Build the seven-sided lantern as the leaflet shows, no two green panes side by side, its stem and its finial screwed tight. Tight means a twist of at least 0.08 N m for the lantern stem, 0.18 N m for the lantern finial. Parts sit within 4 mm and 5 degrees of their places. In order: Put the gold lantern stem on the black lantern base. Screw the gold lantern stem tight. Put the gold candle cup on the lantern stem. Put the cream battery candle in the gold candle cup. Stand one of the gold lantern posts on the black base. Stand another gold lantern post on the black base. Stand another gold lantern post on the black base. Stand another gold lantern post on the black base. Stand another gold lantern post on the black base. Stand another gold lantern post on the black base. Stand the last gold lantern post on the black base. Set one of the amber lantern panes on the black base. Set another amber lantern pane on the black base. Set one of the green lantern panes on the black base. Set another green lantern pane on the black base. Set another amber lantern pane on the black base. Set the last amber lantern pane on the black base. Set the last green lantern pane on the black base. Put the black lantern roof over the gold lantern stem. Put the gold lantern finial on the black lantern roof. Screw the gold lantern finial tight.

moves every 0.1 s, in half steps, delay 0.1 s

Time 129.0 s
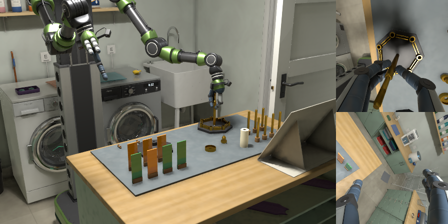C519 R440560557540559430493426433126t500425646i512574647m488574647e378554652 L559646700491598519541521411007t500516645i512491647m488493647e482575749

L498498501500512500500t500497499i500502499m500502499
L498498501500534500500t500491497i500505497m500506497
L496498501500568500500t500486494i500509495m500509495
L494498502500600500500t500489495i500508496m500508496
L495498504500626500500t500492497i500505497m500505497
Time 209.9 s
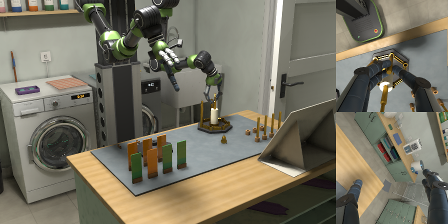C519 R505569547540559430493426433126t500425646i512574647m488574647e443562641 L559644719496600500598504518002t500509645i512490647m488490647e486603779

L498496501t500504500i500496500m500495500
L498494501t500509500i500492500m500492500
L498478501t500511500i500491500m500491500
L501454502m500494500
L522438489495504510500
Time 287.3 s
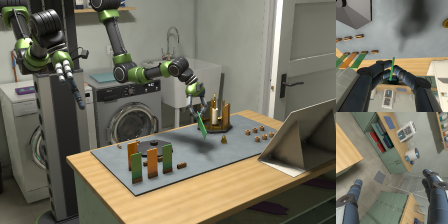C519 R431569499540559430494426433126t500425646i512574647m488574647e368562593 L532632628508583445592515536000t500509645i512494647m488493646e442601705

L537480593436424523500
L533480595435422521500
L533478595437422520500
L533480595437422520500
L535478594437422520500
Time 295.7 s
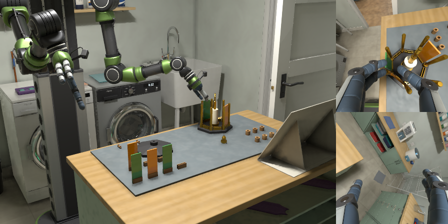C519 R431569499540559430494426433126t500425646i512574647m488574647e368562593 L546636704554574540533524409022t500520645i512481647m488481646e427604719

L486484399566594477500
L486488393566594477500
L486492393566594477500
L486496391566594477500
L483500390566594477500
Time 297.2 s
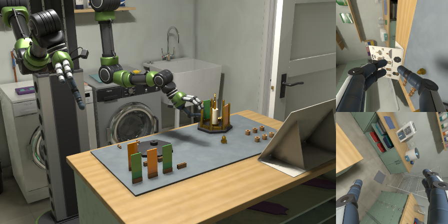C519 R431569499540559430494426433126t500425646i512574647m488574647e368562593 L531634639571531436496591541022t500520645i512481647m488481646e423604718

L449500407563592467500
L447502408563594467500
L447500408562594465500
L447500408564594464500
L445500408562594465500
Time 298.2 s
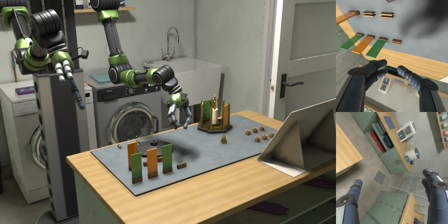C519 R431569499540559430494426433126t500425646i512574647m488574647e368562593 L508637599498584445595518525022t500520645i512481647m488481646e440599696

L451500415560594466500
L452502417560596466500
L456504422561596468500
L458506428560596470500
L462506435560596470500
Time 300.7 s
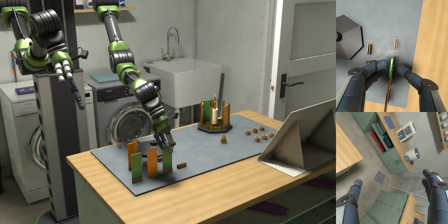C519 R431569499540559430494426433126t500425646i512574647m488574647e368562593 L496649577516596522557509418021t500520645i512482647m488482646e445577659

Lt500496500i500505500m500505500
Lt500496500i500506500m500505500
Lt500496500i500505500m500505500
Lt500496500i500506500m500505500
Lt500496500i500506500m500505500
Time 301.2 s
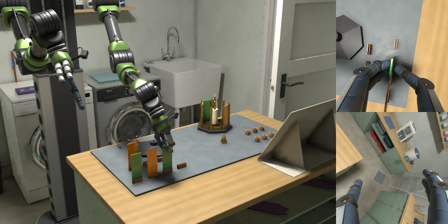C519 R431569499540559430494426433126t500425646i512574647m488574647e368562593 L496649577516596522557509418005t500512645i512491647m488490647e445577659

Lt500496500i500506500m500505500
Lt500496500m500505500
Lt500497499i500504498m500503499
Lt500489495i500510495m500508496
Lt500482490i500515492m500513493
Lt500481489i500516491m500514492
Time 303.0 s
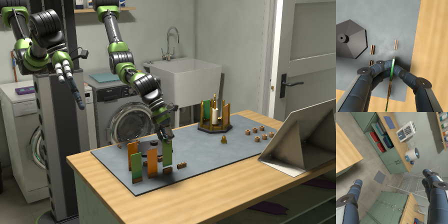C519 R431569499540559430494426433126t500425646i512574647m488574647e368562593 L496641577516596522557509418000t500509644i512494647m488493646e445579660

hold
L517492526501488502500
L536488552501476504500
L562486587499458504500
L576490610499446504500
L584496630502438506500
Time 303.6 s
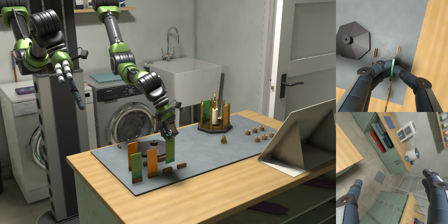C519 R431569499540559430494426433126t500425646i512574647m488574647e368562593 L502639586511596524568510428000t500509644i512494647m488493646e448582665

L585498639502434506500
L581498646504432505500
L578498651503432503500
L573498653503430503500
L569498654504430501500
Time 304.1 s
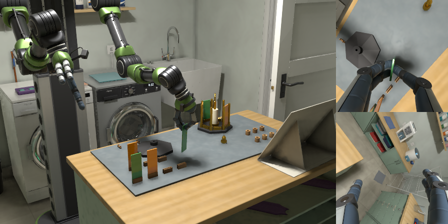C519 R431569499540559430494426433126t500425646i512574647m488574647e368562593 L519639615495596526593514466000t500509644i512494647m488493646e454587677

L565498656504430501500
L561496657506428500500
L557492658506428500500
L551488658506426498500
L547484657506426498500
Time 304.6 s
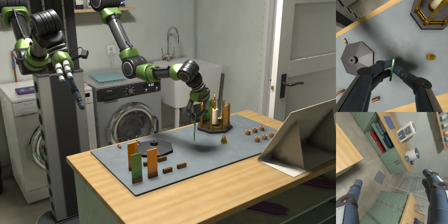C519 R431569499540559430494426433126t500425646i512574647m488574647e368562593 L532638649481596522597515521000t500509644i512494647m488493646e459590689

L544484656505426496500
L541486653505426496500
L537490641505428496500
L535498615505442496500
L530506581503460497500
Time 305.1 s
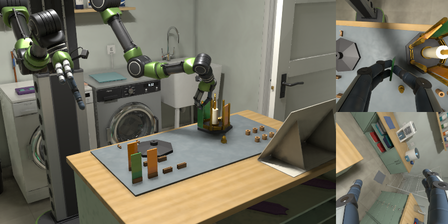C519 R431569499540559430494426433126t500425646i512574647m488574647e368562593 L540636677474596513577512563000t500509644i512494647m488493646e465591698

L521508546503478497500
hold
Lt500482491i500518491
L499498503
hold
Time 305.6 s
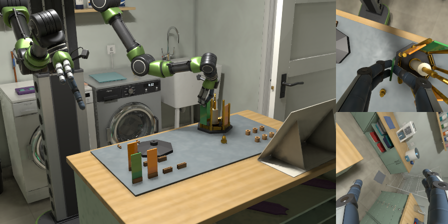C519 R431569499540559430494426433126t500425646i512574647m488574647e368562593 L543638684474596511567510573000t500509644i512494647m488493646e467590700

hold
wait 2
L496498499
L495498497
hold
hold
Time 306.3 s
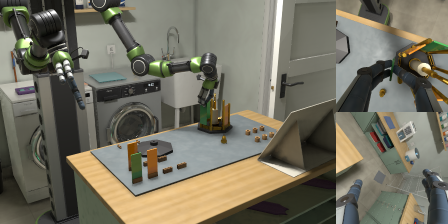C519 R431569499540559430494426433126t500425646i512574647m488574647e368562593 L543638684474596511568510573000t500509644i512494647m488493646e467590700

hold
L504500507498498501500
L511502513
L516504518498496501500
L516506518
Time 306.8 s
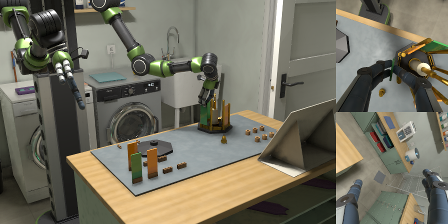C519 R431569499540559430494426433126t500425646i512574647m488574647e368562593 L545638686473596510566511574000t500509644i512494647m488493646e468589700

L514508517
L511510513500500500500
L507506508
hold
hold
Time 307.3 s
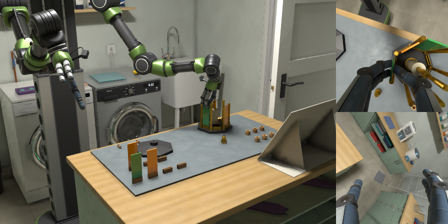C519 R431569499540559430494426433126t500425646i512574647m488574647e368562593 L547640688473596510566511574000t500509644i512494647m488493646e470588701

hold
L497496505
hold
L498502507
L497506503
L497514503
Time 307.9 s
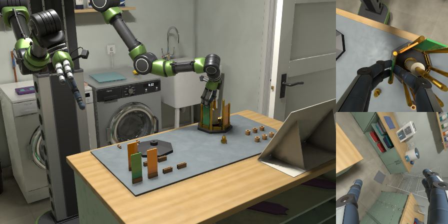C519 R431569499540559430494426433126t500425646i512574647m488574647e368562593 L548641689473596510566511574000t500509644i512494647m488493646e470588701

L496518501
L496522501
L496522499
hold
hold
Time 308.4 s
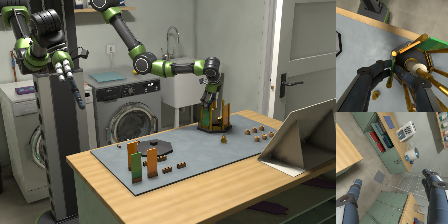C519 R431569499540559430494426433126t500425646i512574647m488574647e368562593 L547645688473596510566511574000t500509644i512494647m488493646e470588701

hold
L496500501
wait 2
Lt500491496i500510495m500508496
L499500503t500501500i500501500m500501500
Lt500501500i500499500m500499500
Lt500502500i500497500m500497500
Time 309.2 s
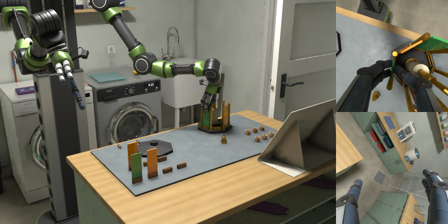C519 R431569499540559430494426433126t500425646i512574647m488574647e368562593 L547645689473596510566511574001t500511645i512493647m488492646e470588701

Lt500503500i500496500m500496500
Lt500508500i500489500m500491500
Lt500509500i500489499m500491500
Lt500505501i500492500
Lt500502501
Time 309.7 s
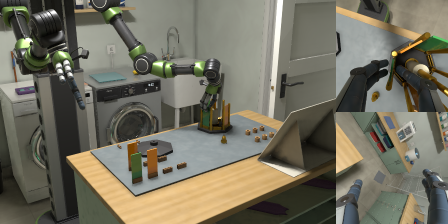C519 R431569499540559430494426433126t500425646i512574647m488574647e368562593 L547646689473596510566511574020t500519645i512482646m488483646e470588701

hold
L498496501
hold
L498494501
L498494501
L502480499
L509456495
L499440477496512501500
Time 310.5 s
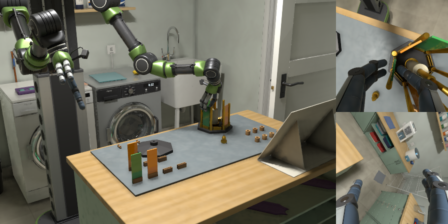C519 R431569499540559430494426433126t500425646i512574647m488574647e368562593 L548644688473596510566511574021t500520646i512481647m488481646e470588701

L475442447490532503500
L444460417485550505500
L421476393481560506500
L407488381481562506500
L399496375480560504500
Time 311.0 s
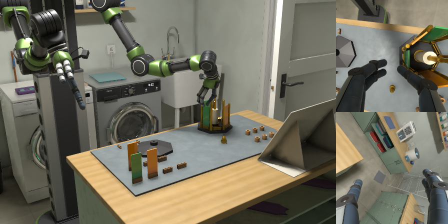C519 R431569499540559430494426433126t500425646i512574647m488574647e368562593 L541635674473596509583518553021t500520646i512481647m488481646e462592698

L396502374478558505500
L394506375478558505500
L392506373478558505500
L389504372478556505500
L387504373478556505500
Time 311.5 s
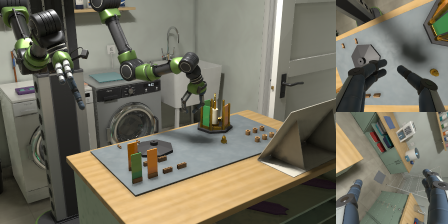C519 R431569499540559430494426433126t500425646i512574647m488574647e368562593 L518636645474596507597525507021t500520646i512481647m488481646e450596695

L390504374478554505500
L389504378478554505500
L390502380476554504500
L389502385476554504500
L389504385475554502500
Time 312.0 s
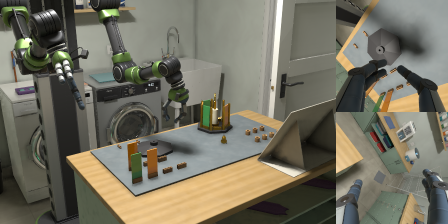C519 R431569499540559430494426433126t500425646i512574647m488574647e368562593 L498637622474597503592526470021t500520646i512481647m488481646e443597691

L387508385475556502500
L385508386475556502500
L385510386475558502500
L386512390473558500500
L402518404475554500500
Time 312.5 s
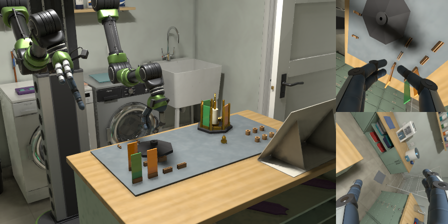C519 R431569499540559430494426433126t500425646i512574647m488574647e368562593 L473639596474596498569517430021t500520646i512481647m488481646e437596686

L423528430479542500500
L448540456485528501500
L467552477
L480548490496506499500
L489532497
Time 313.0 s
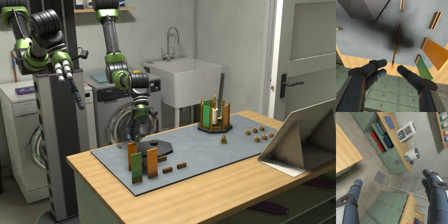C519 R431569499540559430494426433126t500425646i512574647m488574647e368562593 L462646585473596495553510416021t500520646i512481647m488481646e435596684

hold
L499504503498500501500
hold
hold
Lt500496500i500505500m500504500
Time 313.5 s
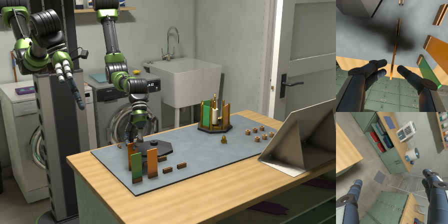C519 R431569499540559430494426433126t500425646i512574647m488574647e368562593 L461649585473596494553509416021t500520646i512481647m488481646e435596684

Lt500495500i500506500
Lt500495500i500506500m500504500
Lt500495500i500506500m500504500
Lt500495500i500506500m500504500
Lt500495500i500506500m500504500
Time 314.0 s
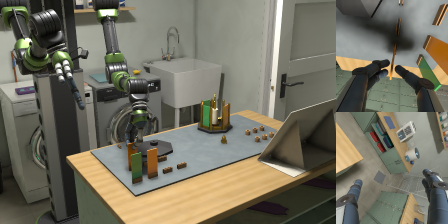C519 R431569499540559430494426433126t500425646i512574647m488574647e368562593 L461649585473596494553509416007t500512646i512489647m488487646e435596684

Lt500495500i500506499m500505500
Lt500495500i500505499m500505500
Lt500500499i500501499m500505500
Lt500497499i500502499m500501500
Lt500490495i500508496m500506497
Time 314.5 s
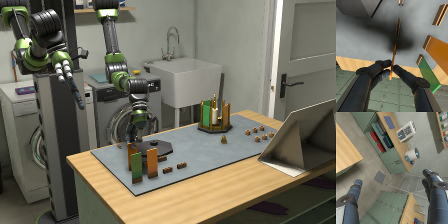C519 R431569499540559430494426433126t500425646i512574647m488574647e368562593 L461649585473596494553509416002t500510646i512492647m488491647e435596684

L499494503t500482491i500514494m500511494
L501488502t500478488i500518491m500515492
L501476502
L501466502t500480489m500515493
L499458503
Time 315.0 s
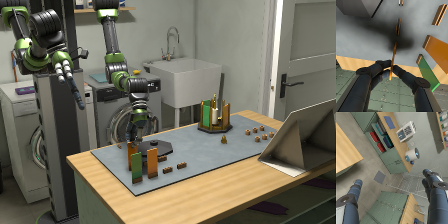C519 R431569499540559430494426433126t500425646i512574647m488574647e368562593 L461647585473596494553509416000t500507645i512493647m488492646e435596684

L498458501
L499470503
hold
hold
L501496502
